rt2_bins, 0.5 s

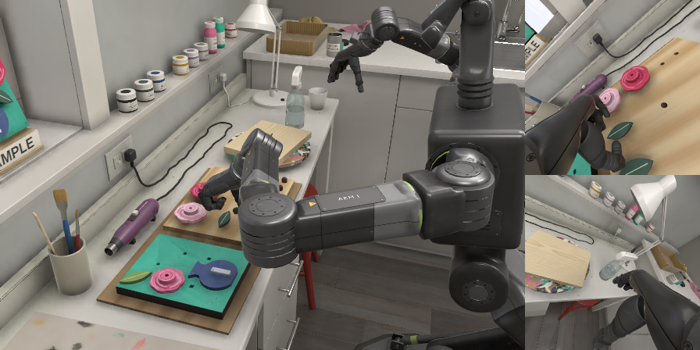R 390 -447 984, 0 1 -100, 88 -48 0, 96, tips 15 -12 123, 21 106 124, 4 106 125, -13 107 122, -28 104 102. L 558 96 816, -2 0 -100, -100 -4 2, 30, tips 16 -16 107, 16 -78 107, 6 -43 74, -10 -40 66, -22 -39 59. Base. Camera 130 1005 1500, 30 -81 -50, -94 -34 1

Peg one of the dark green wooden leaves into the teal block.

0 128 128 128 128 128 128 0 128 128 128 128 128 128 128 128 128 128 128 128 128 128 128 128 128 125 129 127 128 175 128 128 128 128 128 128 128 128 128 128 128 128 128 128 128 128 128 128
